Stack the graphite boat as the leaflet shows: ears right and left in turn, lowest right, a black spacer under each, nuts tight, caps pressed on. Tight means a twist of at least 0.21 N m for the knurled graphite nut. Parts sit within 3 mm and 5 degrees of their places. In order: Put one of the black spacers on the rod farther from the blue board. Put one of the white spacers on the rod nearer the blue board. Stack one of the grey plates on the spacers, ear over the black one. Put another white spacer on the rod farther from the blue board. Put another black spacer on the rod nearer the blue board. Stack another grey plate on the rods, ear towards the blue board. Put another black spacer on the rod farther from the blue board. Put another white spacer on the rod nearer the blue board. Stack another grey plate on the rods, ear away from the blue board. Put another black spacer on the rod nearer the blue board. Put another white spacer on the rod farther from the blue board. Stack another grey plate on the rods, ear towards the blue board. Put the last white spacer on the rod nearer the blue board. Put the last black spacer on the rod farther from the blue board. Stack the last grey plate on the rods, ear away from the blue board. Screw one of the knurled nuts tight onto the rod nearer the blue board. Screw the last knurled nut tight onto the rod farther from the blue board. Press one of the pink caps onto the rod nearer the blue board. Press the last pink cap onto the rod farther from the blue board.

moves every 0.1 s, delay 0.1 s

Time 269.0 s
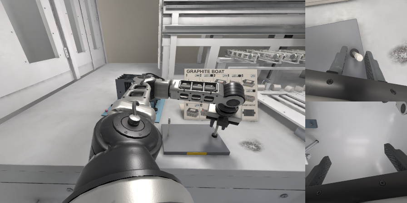C528 R561559098500600500477500597110e589527161 L572584358518590540591500459036e492539354 E577528

L492471504495484493500
L486488507492473488500
L482498508491466485500
L480501509491463483500
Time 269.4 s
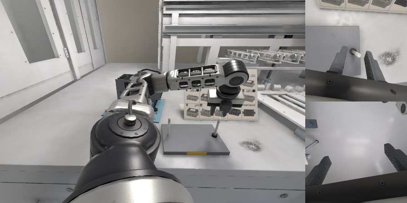C528 R561559098500600500477500597110e588527161 L568571360518591538598488481036e489536355 E577528

L479502509490461483500
L480502509489461483500
L480502509490462483500
L480502509490462483500
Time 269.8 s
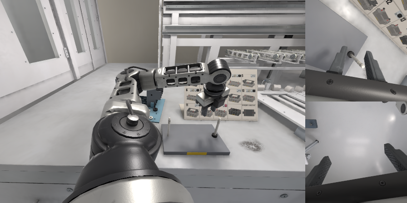C528 R561559098500600500477500597110e589527161 L559571364520591536586466539036e478534354 E577528

L480502510489461483500e474494494
L480502509488461484500e475498494
L480501509488462484500e476497492
L479501509488462485500
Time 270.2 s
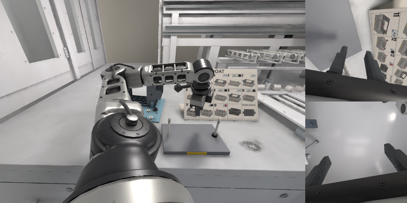C528 R561559098500600500477500597110e588527161 L551572368523591534539459582036e466531351 E577528

L479502509487462485500
L480502509487461485500
L480501509487461485500
L480501510488462485500
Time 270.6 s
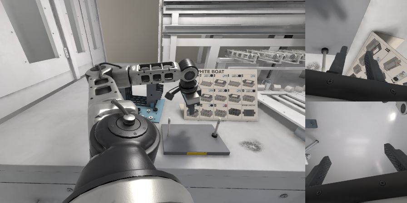C528 R561559098500600500477500597110e589527161 L542573371526592531478474594036e456529347 E577528

L480502510487462486500e481501489
L480503510487461486500e482503489
L481505510486461486500e483502489
L481506511486462487500e486500490
